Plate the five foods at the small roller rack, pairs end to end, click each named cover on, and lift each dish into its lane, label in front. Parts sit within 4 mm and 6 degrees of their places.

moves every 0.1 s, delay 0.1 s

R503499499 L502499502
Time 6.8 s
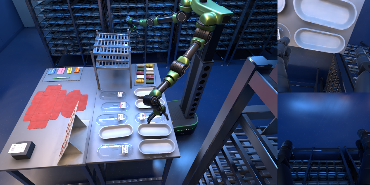C544 R482757779500600500401500484126t500425646i512574647m488574647e537686731 L536757443500600500599500516126t500575645i512426647m488426647e573685506

R502500501500499502500 L499501502498499502500
R502502503499497504500 L493504502495499504500
R501505507498493508500 L485510504492498507500
R500507511498490511500 L475515507490497509500
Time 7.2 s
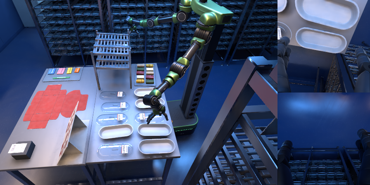C544 R482757780497600499402496481126t500425646i512574647m488574647e539690731 L534759443497600496598504517126t500575645i512426647m488426647e574691508

R500510515498488514500 L466519510488495512500
R501510517498487515500 L460521513487495514500
R504510517499486516500 L458522517486494515500
R507508516500485516500 L458521520486494516500
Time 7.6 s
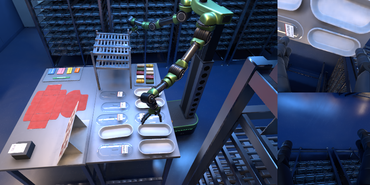C544 R482761786479598495408479466126t500425646i512574647m488574647e546700731 L519766447482596479595523521126t500575645i512426647m488426647e573701515

R510507513501484515500 L461520523488493517500
R512505511502484514500 L464518524489493517500
R515504508503484513500 L468516526490493517500
R518503506504483513500 L470515529491492517500
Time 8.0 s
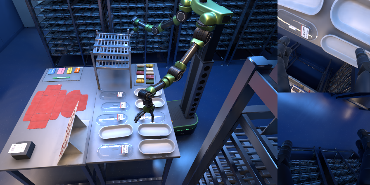C544 R485763789465593492420466450126t500425646i512574647m488574647e555712730 L507772454467588466587542524126t500575645i512426647m488426647e575712525

R521502504505483512500 L472515533492492518500
R523502502506483512500 L474514537493491519500
R525501499506483511500 L478513540494491519500
R528500496507483510500 L482511541495491519500
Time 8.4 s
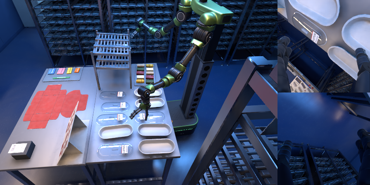C544 R491764790456589490435461435126t500425646i512574647m488574647e566723726 L499776464455578456576559528126t500575645i512426647m488426647e580723536

R530498493508482509500 L487510542496491519500
R533498490509482509500 L491509543497491519500
R535497487509482508500 L495508545498490519500
R537496484509482508500 L499507548500490519500
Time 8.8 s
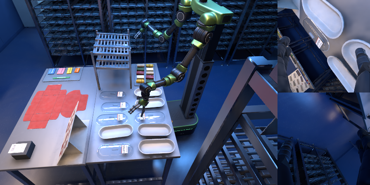C544 R500763787450586488453462420126t500425646i512574647m488574647e577733719 L495779478446566448558574533126t500575645i512426647m488426647e588733548

R538495481510483507500 L504505549501490519500
R539495478511483506500 L508504549502490519500
R540494474511483506500 L512502549503490519500
R542492471512482505500 L516501550505490519500
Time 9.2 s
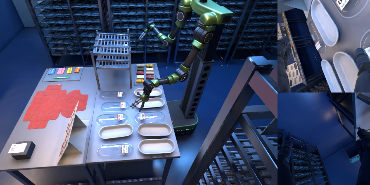C544 R512762781446583488473469409126t500425646i512574647m488574647e590740709 L496780494440554442537584540126t500575645i512426647m488426647e600741559

R543491468512482505500 L521500550506490518500
R543490465512483504500 L524499549507491517500
R543489462512483504500 L527498547508491517500
R542488460512484503500 L530496546509491516500
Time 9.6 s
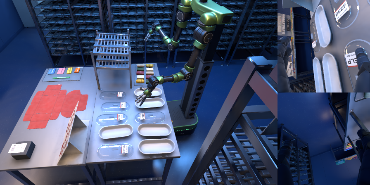C544 R526759770444582489493482402126t500425646i512574647m488574647e603745695 L503780510436547439516586549126t500575645i512426647m488426647e615746569

R540487459512484503500 L534495545510491516500
R538486458512485502500 L538493545511490516500
R533487462510486502500 L540491545512491516500
R526489468508489501500 L542489543512491515500
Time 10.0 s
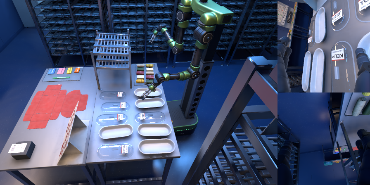C544 R538755757444582491510495401126t500425646i512574647m488574647e614747680 L514778525435543437495580560126t500575645i512426647m488426647e634747576

R518492479505493501500 L543488540513491514500
L544486538514491513500
R504498496 L546484537515492513500
L547483535515492512500
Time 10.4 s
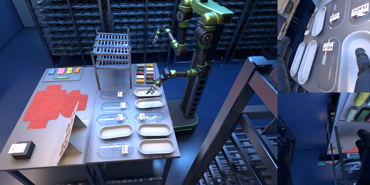C544 R542753751444582491516500401126t500425646i512574647m488574647e617746674 L530773540435543437475566571126t500575645i512426647m488426647e653743579

R501500499 L548481533515492512500
L548479531516493511500
L547477528517493510500
L546476526517493509500
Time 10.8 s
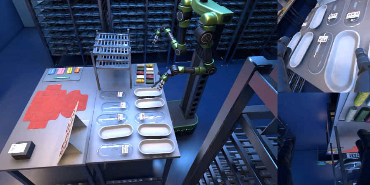C544 R543753751444582491516500401126t500425646i512574647m488574647e617746674 L544767549435546439463551578126t500575645i512426647m488426647e672736580

L539478522515494508500
L531482516511496506500
L520488510507497504500
hold
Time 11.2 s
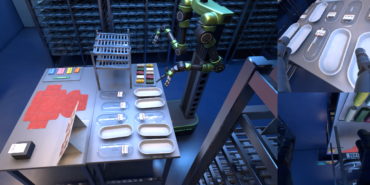C544 R543753751444582491516500401126t500425646i512574647m488574647e617746674 L556761555435550443455535582126t500575645i512426647m488426647e685728578

L504497502
hold
hold
hold
